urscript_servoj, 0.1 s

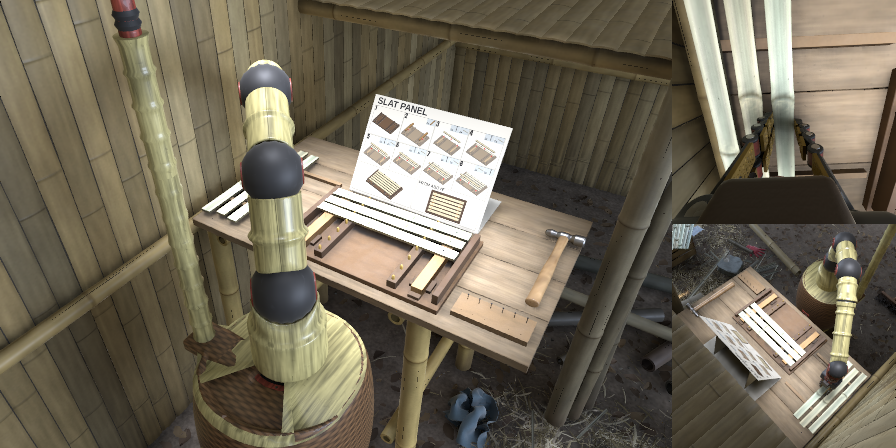R joints -40 21 43 57 0 60 41, 547 440 816, -1 -1 -100, -1 -100 1, 31. Torso joints 69. Base. Camera -522 -485 1713, 66 44 -61, 54 -84 -2
servoj([-0.7041, 0.3673, 0.7448, 0.9896, 0.0013, 1.0463, 0.7107])
rq_move(194)
set_torso([0.069])
set_base([0.000, 0.000, 0.0000])

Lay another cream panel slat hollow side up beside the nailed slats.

servoj([-0.7050, 0.3627, 0.7410, 0.9907, 0.0011, 1.0540, 0.7118])
rq_move(254)
set_base([0.000, 0.000, 0.0001])
